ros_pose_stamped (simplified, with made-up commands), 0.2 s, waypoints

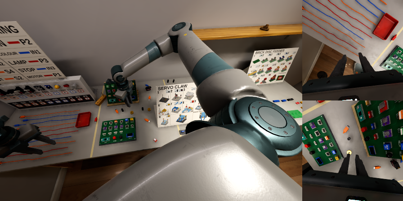R 536 -132 97, -5 -2 -100, 58 -81 -1, 22. L 505 354 127, 0 0 -100, 27 -96 0, 50. Base. Head -33 54. Camera 118 -39 692, 49 -32 -81, -55 -84 0
right_pose: {position: {x: 0.5357, y: -0.1315, z: 0.0968}, orientation: {x: 0.951, y: 0.307, z: -0.028, w: 0.002}}
right_gripper: {position: 0.0219}
left_pose: {position: {x: 0.5046, y: 0.3544, z: 0.1267}, orientation: {x: -0.991, y: -0.134, z: -0.002, w: 0.001}}
left_gripper: {position: 0.0499}
base: {forward: 0.0000, left: 0.0000, turn_left: 0.000}
head: {pan: -0.577, tilt: 0.942}

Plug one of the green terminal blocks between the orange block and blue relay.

right_pose: {position: {x: 0.5428, y: -0.2128, z: 0.1046}, orientation: {x: 0.973, y: 0.229, z: -0.018, w: -0.003}}
left_pose: {position: {x: 0.5045, y: 0.3547, z: 0.1263}, orientation: {x: -0.991, y: -0.134, z: -0.002, w: 0.001}}
